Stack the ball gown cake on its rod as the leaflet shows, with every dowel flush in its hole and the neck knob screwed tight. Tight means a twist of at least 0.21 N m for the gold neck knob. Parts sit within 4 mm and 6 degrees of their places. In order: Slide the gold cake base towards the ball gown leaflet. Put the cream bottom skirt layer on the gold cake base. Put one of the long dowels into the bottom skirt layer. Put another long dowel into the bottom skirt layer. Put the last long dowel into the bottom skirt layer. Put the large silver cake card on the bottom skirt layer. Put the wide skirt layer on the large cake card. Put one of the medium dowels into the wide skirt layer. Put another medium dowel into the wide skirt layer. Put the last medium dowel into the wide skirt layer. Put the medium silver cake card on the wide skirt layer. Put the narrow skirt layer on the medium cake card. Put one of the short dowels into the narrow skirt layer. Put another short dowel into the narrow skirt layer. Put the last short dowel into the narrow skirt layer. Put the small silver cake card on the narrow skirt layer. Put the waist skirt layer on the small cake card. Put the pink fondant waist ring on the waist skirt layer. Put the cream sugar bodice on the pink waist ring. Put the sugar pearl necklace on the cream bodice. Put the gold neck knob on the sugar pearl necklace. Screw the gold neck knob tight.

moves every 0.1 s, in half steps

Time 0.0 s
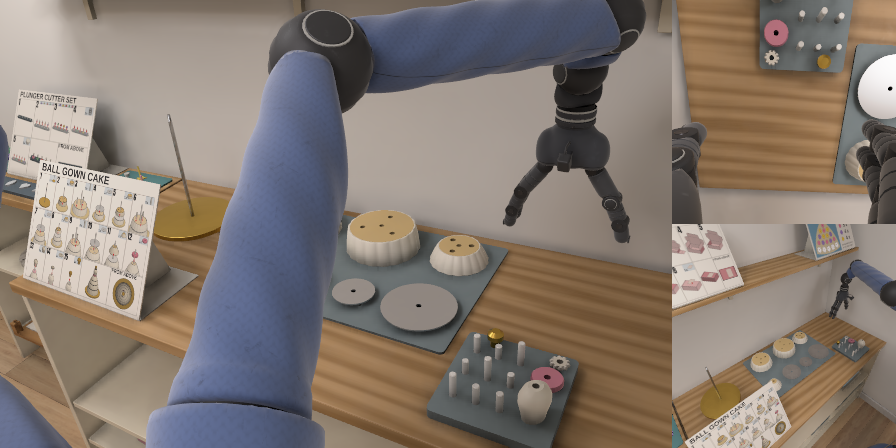C529 R588636475500600499416500553152t500408677i515590678m485590678e490544422

R497496499
R497496499e515494493
Re518474481
Re521462473
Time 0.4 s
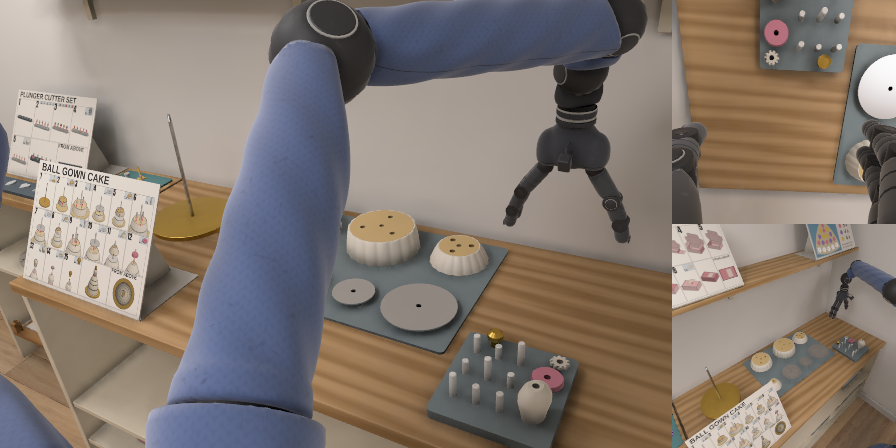C529 R588636475500600499416500554152t500408677i515590678m485590678e491541420

Re524460470
R497496499e525460467
Re525462467
Re524466470
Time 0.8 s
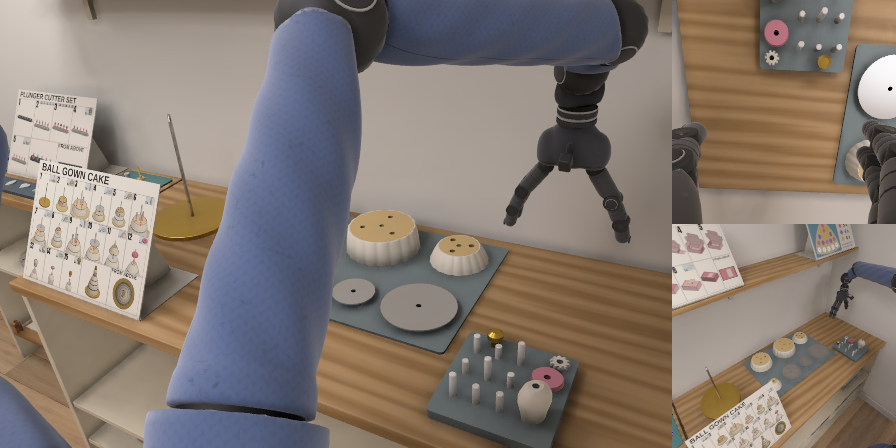C529 R588636475500600499416500554152t500408677i515590678m485590678e494531413

Re524468470
Re524472471
hold
hold
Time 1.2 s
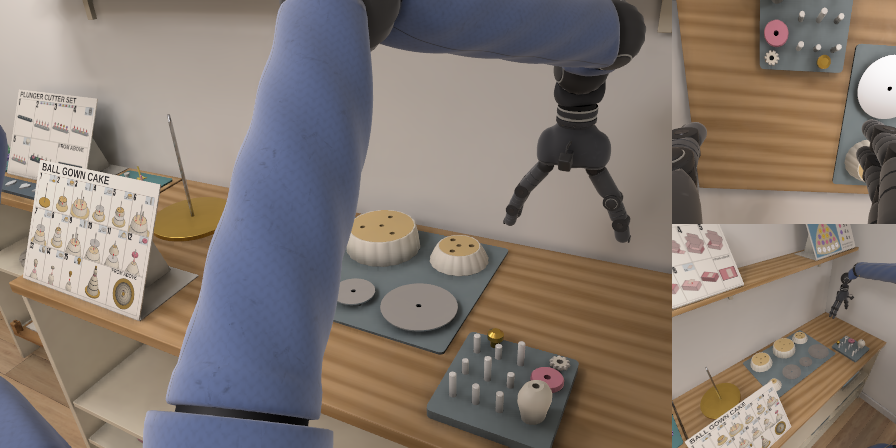C529 R588635475500600499416500554152t500408677i515590678m485590678e497524407

hold
R497498499
hold
hold
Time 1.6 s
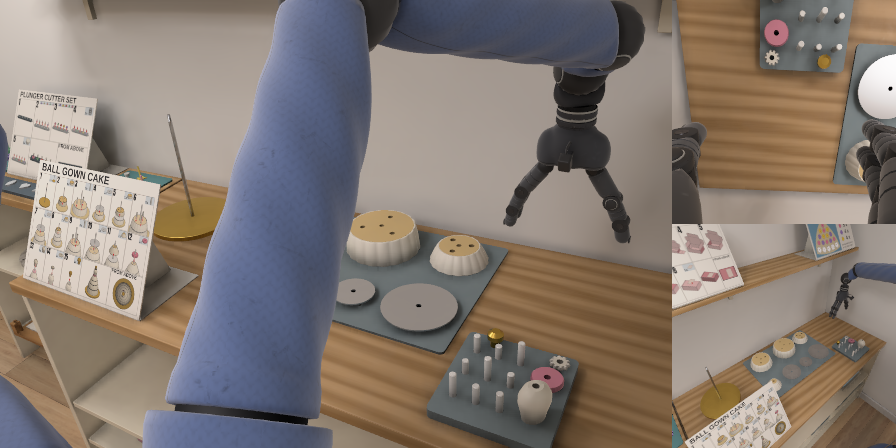C529 R588636475500600499416500554152t500408677i515590678m485590678e497524407

B500504500
B501511500
B501519500
B501527500
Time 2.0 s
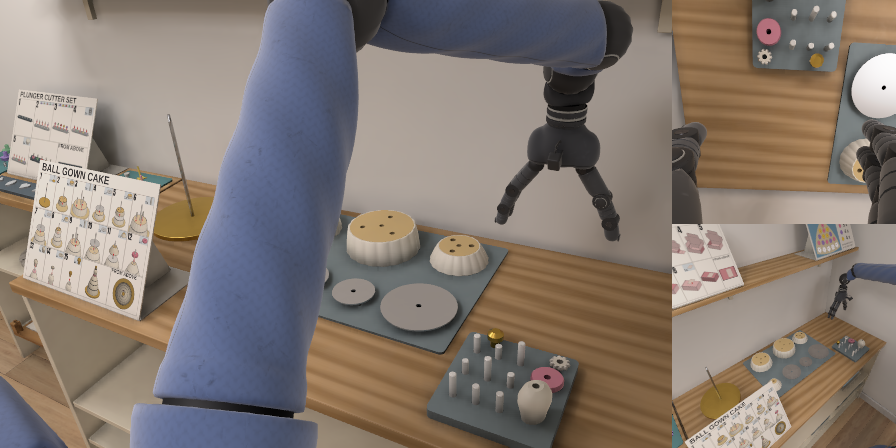C529 R584636478500600499416500554152t500408677i515590678m485590678e493524410

B502534500
B503541500
B503548500
B503554500
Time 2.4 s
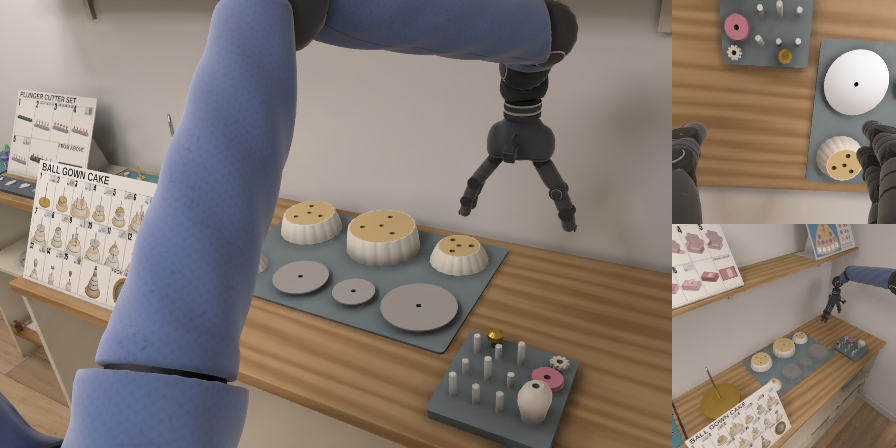C529 R568636490500600499416500554152t500408677i515590678m485590678e479524420

B503559501
B504563501
B504566500
B504570500
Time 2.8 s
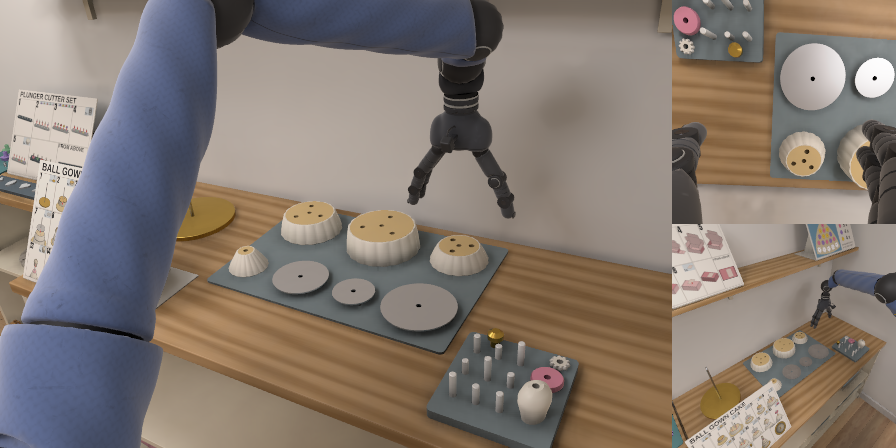C529 R548636504500600499416500553152t500408677i515590678m485590678e457524436

B504572501
B504573501
B504572500
B504571500
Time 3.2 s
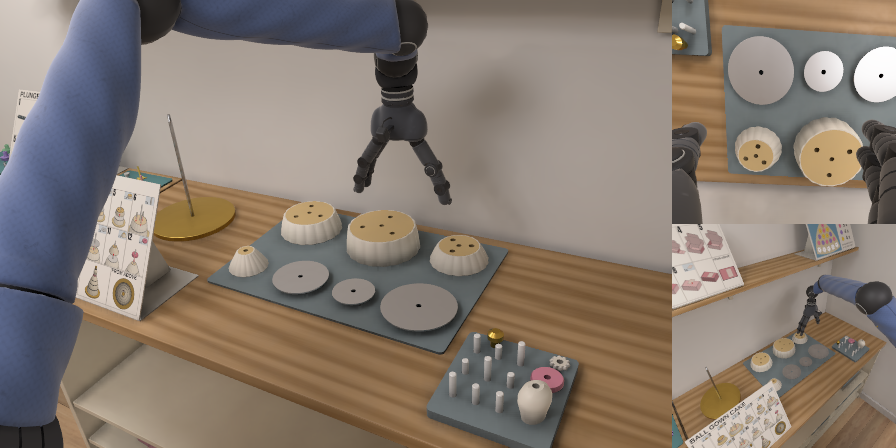C529 R520636524500600499415500553152t500408677i515590678m485590678e432524454

B504569501
B504566501
B504562500
B504558500
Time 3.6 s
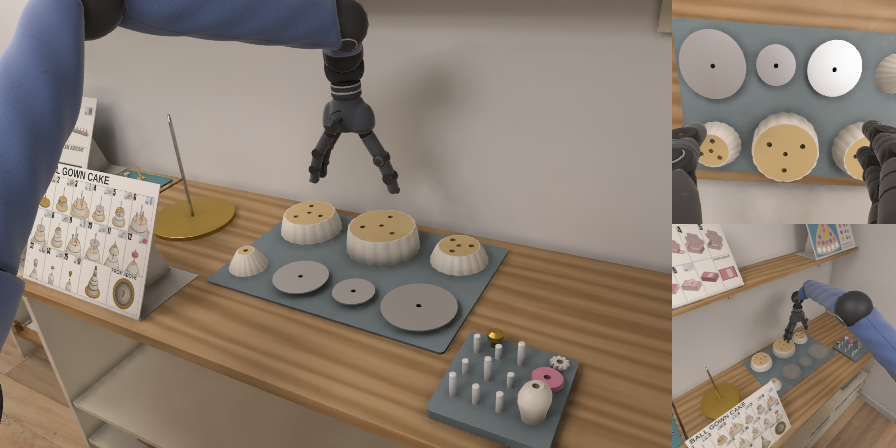C529 R497636541500600499415500553152t500408677i515590678m485590678e409524471

B503553500
B502547500
B502541500
B502534501
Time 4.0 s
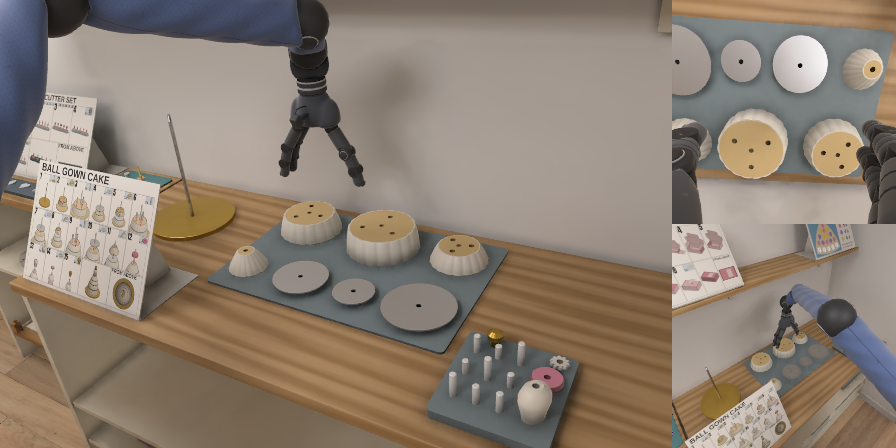C529 R481636552500600499415500553152t500408677i515590678m485590678e392524483

B502526500
B501518500
B500510500
hold
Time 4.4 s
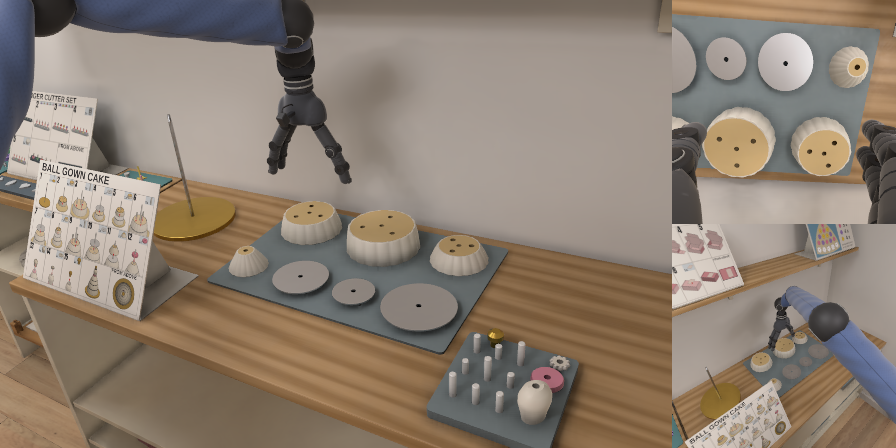C529 R475636556500600499415500553152t500408677i515590678m485590678e385524488

hold
hold
hold
hold
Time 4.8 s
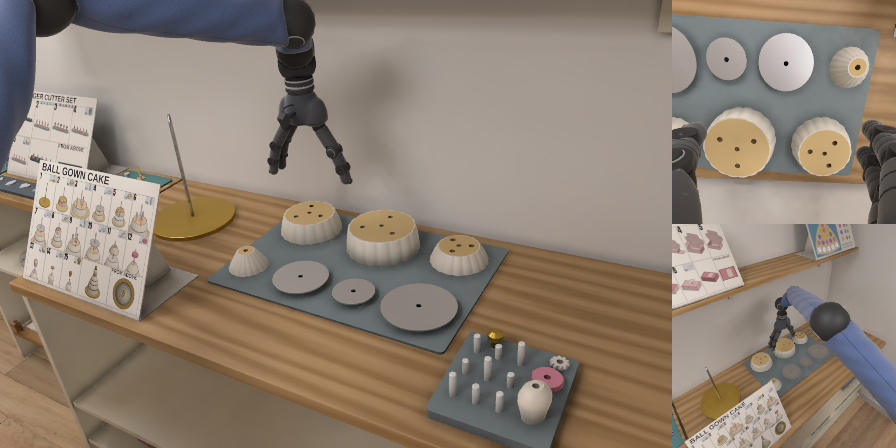C529 R475636556500600499415500553152t500408677i515590678m485590678e385524488

hold
hold
hold
R504498470e497514512
